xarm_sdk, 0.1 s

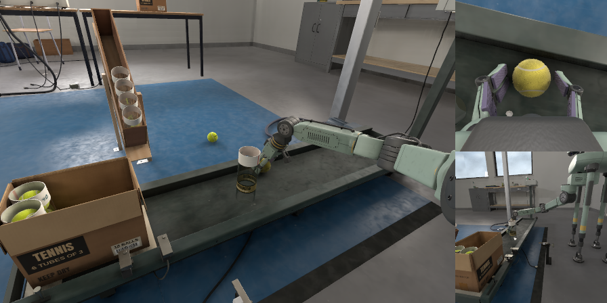R 893 -158 34, 38 9 -92, 21 -98 0, 86. Camera 203 413 625, 75 -42 -51, -47 -88 3
arm.set_servo_cartesian([893.2, -158.4, 34.3, -179.8, -22.9, 12.2])
arm.set_gripper_position(609)

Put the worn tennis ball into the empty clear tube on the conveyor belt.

arm.set_servo_cartesian([893.0, -158.4, 34.4, -179.8, -22.9, 12.2])
arm.set_gripper_position(417)
